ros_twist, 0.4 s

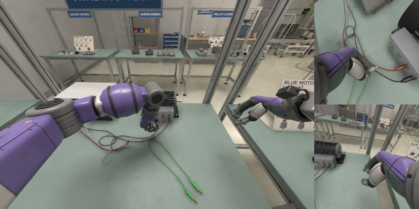R 434 -278 242, 13 35 -93, 94 -34 0, 23, tips 15 28 124, 24 66 125, 6 66 125, -10 40 66. L 499 31 88, 5 -49 -87, 8 -87 49, 6, tips 15 -36 124, 24 -58 125, 6 -56 125, -10 -42 56. Base. Camera 151 4 523, 78 4 -63, 5 -100 0

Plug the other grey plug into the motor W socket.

right_twist: {linear: {x: 0.000, y: 0.000, z: 0.000}, angular: {x: 0.00, y: 0.00, z: 0.00}}
right_gripper: {position: 0.023}
right_thumb: {thumb_x: 0.000, thumb_y: 0.000, thumb_z: 0.000}
right_index: {index_x: 0.000, index_y: 0.000, index_z: 0.000}
right_middle: {middle_x: 0.000, middle_y: 0.000, middle_z: 0.000}
right_ring: {ring_x: 0.000, ring_y: 0.000, ring_z: 0.000}
left_twist: {linear: {x: 0.000, y: -0.003, z: 0.001}, angular: {x: -0.02, y: 0.00, z: 0.02}}
left_gripper: {position: 0.000}
left_thumb: {thumb_x: 0.000, thumb_y: 0.000, thumb_z: 0.000}
left_index: {index_x: 0.000, index_y: 0.000, index_z: 0.000}
left_middle: {middle_x: 0.000, middle_y: 0.000, middle_z: 0.000}
left_ring: {ring_x: 0.000, ring_y: 0.000, ring_z: 0.000}
cmd_vel: {linear: {x: 0.000, y: 0.000}, angular: {z: 0.000}}
